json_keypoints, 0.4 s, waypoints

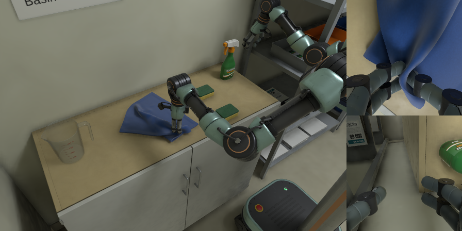R 659 -98 1006, 20 5 -98, 3 100 5, 43, tips 0 -31 145, 12 29 146, -12 29 146. L 446 512 888, 0 0 -100, 70 -71 0, 0, tips 0 10 146, 12 -6 148, -12 -6 147. Camera -167 934 1674, 61 -39 -69, -54 -84 1
{"right": {"points": [635.6, -103.5, 1123.4, 658.2, -129.6, 1004.2, 660.2, -66.2, 1007.6], "thumb": [0.0, -31.3, 145.4], "index": [11.5, 29.3, 146.5], "middle": [-11.5, 29.3, 146.5]}, "left": {"points": [446.4, 511.9, 1007.8, 453.2, 504.4, 887.8, 439.1, 518.7, 887.8], "thumb": [0.0, 9.5, 146.4], "index": [11.5, -6.3, 147.6], "middle": [-11.5, -6.2, 147.5]}}

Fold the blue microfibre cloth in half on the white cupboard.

{"right": {"points": [636.2, -103.0, 1123.8, 658.1, -129.4, 1004.4, 660.1, -65.5, 1007.9], "thumb": [0.0, -31.6, 145.5], "index": [11.5, 30.6, 146.8], "middle": [-11.5, 30.6, 146.8]}, "left": {"points": [445.2, 510.1, 1003.8, 452.1, 502.7, 883.9, 438.1, 517.0, 883.8], "thumb": [0.0, -16.5, 131.9], "index": [11.5, 14.3, 136.9], "middle": [-11.5, 14.4, 136.8]}}
